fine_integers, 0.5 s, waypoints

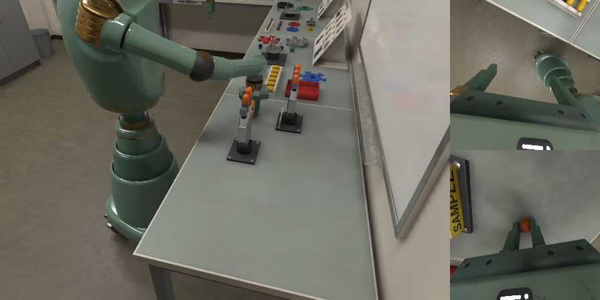R 510 15 19, 1 0 -100, -94 -33 -1, 21. L 293 438 304, 0 0 -100, 0 -100 0, 110. Base. Camera 491 -1131 711, -7 79 -61, 100 8 0
51043,1470,1873,-25595,18082,-38,2136,29253,43770,30397,31406,-15,-47,11000,0,0,0

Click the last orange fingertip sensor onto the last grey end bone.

50779,-1125,12922,-29521,10576,-13,31,29244,43751,30412,31407,-16,-45,11000,-8,1,-4
